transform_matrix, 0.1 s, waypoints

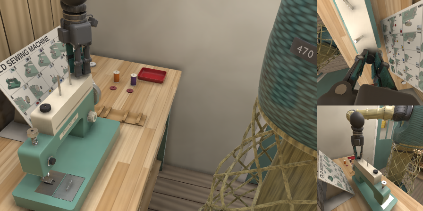R 474 -510 274, 0 0 -100, 28 -96 0, 22. Base. Camera 634 266 694, -41 -70 -58, -89 45 9
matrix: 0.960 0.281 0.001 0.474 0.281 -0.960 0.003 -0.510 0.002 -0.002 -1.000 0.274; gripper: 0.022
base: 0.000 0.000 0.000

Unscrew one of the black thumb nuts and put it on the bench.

matrix: 0.963 0.271 0.000 0.473 0.271 -0.963 0.001 -0.510 0.000 -0.001 -1.000 0.276; gripper: 0.012
base: 0.000 0.000 -0.001
